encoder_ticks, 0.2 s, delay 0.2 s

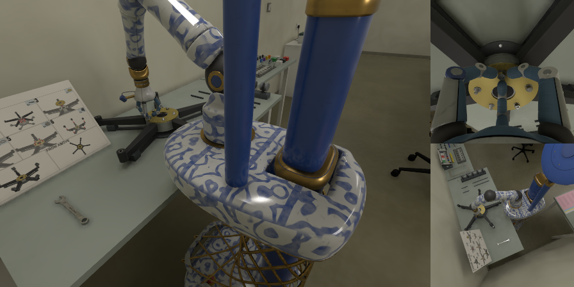R joints -3 46 -17 101 20 36 26, 532 -79 855, 1 -1 -100, 63 -78 1, 19, tips 0 -18 132, 15 9 133, -15 9 132. Torso joints 575. Base. Camera -230 452 1296, 49 -66 -56, -82 -58 -3
2010,2569,1857,3193,2274,2459,2346,19,0,-18,132,15,9,133,-15,9,132,575,0,0,2048

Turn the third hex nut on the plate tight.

2123,2553,2005,3194,2097,2441,1880,19,0,-18,132,15,9,133,-16,8,132,575,0,0,2048
